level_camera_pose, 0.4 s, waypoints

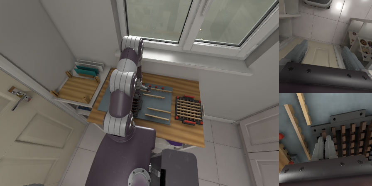R -18 781 473, 0 100 0, -21 0 -98, 8. L -463 640 -148, 0 100 0, -18 0 -98, 94. Base. Head -80 58. Camera 845, 0 85 53, 100 0 0
R496695368500600500479500402008 L384660213500600500482500402094 B500500500 E500500

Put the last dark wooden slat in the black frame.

R495696369498600500479500402000
